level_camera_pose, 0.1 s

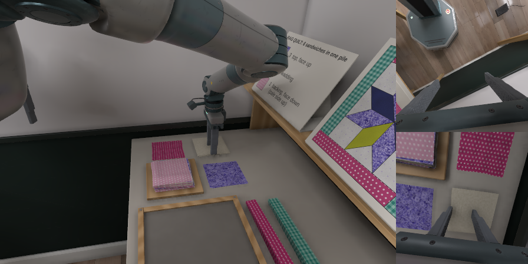R 61 580 866, 0 100 1, -18 -1 98, 54. L -604 405 767, 0 100 0, -99 0 15, 128. Base. Camera 598, 1 51 86, 100 -1 0
R515645467500600501482499598054 L349601442500600500401500515128 B500500500

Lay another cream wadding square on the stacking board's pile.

R515645467500600500482500598044
